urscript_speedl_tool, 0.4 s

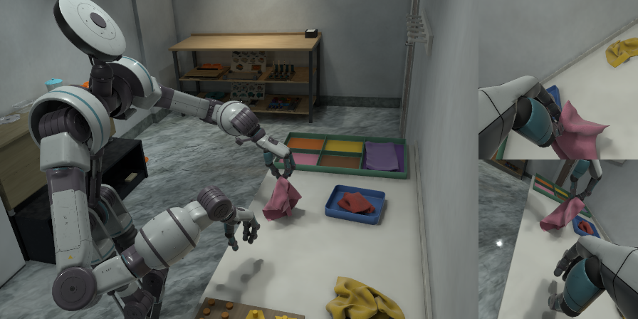R -61 913 1188, 0 100 0, 69 0 73, 37, tips 21 29 153, 30 87 155, 5 87 155. L 97 826 1464, 8 100 -2, -95 8 29, 0, tips 22 -54 150, 29 -73 154, 6 -72 153. Base. Camera 1024, -3 45 89, 100 7 0

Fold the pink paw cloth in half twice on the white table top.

speedl(in_tool([0.000, 0.000, 0.000, 0.00, 0.00, 0.00]), a=5) # right
rq_move(175) # right
set_thumb([0.000, 0.000, 0.000]) # right
set_index([0.000, 0.000, 0.000]) # right
set_middle([0.000, 0.000, 0.000]) # right
speedl(in_tool([-0.087, 0.013, 0.071, 0.00, 0.00, 0.00]), a=5) # left
rq_move(255) # left
set_thumb([0.000, 0.000, 0.000]) # left
set_index([0.000, 0.000, 0.000]) # left
set_middle([0.000, 0.000, 0.000]) # left
set_base([0.000, 0.000, 0.000])
